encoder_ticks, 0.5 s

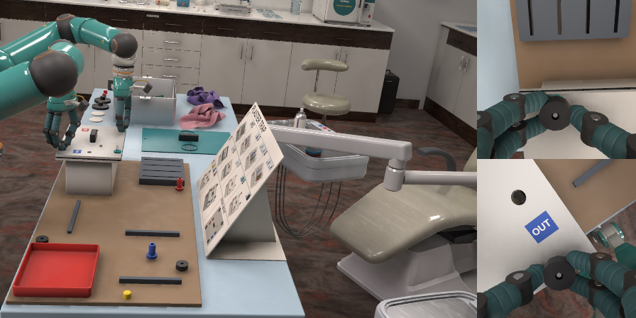R joints 139 38 -80 110 -63 83 44, 333 52 151, 0 0 -100, -55 -84 0, 16, tips 0 -17 144, 12 16 146, -12 16 146. L joints 129 77 -87 107 -68 91 -38, 472 219 151, -1 1 -100, -9 -100 -1, 15, tips 0 18 145, 12 -15 146, -12 -14 146. Torso joints 405. Base. Camera 571 -1431 720, 14 92 -37, 99 -11 10
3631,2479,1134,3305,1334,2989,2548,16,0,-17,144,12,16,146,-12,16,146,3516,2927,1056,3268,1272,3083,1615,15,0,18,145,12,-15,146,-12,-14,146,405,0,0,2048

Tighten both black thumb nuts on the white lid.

3724,2491,1025,3306,1402,2901,3229,1,0,10,130,12,-4,137,-12,-7,136,3473,2930,1115,3274,1261,3103,960,1,0,-9,131,12,9,135,-12,8,136,405,0,0,2048
